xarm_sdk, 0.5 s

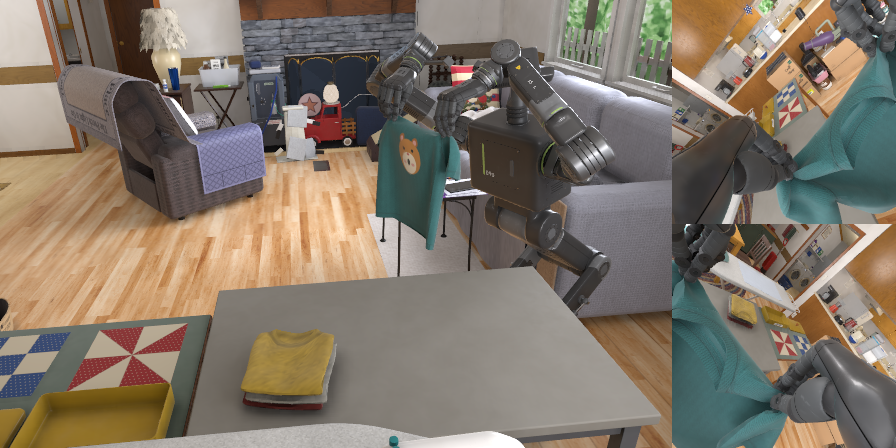R 450 -101 1198, 25 0 -97, 90 38 23, 0, tips 15 39 125, 21 53 126, 4 53 126, -13 47 121, -28 49 109. L 449 106 1197, 25 1 -97, -90 37 -23, 0, tips 13 -47 124, 22 -50 126, 3 -54 128, -12 -47 122, -28 -49 109. Base. Camera 1346 1054 1547, -46 -78 -42, -85 53 -4
right.set_servo_cartesian([450.3, -101.5, 1197.6, 166.5, 5.6, 111.6])
right.set_gripper_position(0)
right.move_thumb(15.5, 39.2, 125.5)
right.move_index(20.9, 53.1, 126.4)
right.move_middle(4.1, 53.0, 125.7)
right.move_ring(-12.5, 46.7, 121.4)
right.move_little(-28.0, 49.1, 109.2)
left.set_servo_cartesian([448.8, 106.0, 1196.7, -166.4, 5.8, -111.1])
left.set_gripper_position(0)
left.move_thumb(12.7, -46.5, 124.3)
left.move_index(22.2, -49.8, 125.6)
left.move_middle(3.0, -54.2, 128.0)
left.move_ring(-12.5, -47.0, 122.0)
left.move_little(-28.1, -49.2, 109.2)
base.move(0.0, 0.0, 0.0)

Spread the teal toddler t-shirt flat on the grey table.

right.set_servo_cartesian([450.9, -103.2, 1197.4, 166.4, 5.6, 111.6])
right.move_thumb(20.0, 80.4, 102.9)
right.move_index(18.8, 27.2, 114.1)
right.move_middle(4.9, 41.5, 119.4)
right.move_ring(-12.5, 46.6, 121.4)
right.move_little(-27.8, 49.4, 109.2)
left.set_servo_cartesian([449.4, 104.4, 1196.7, -166.4, 5.9, -111.0])
left.move_thumb(20.1, -83.5, 103.4)
left.move_index(18.0, -26.9, 114.0)
left.move_middle(4.9, -37.6, 119.0)
left.move_ring(-12.5, -47.4, 122.0)
left.move_little(-27.9, -49.9, 109.2)
base.move(77.8, -72.7, 6.0)
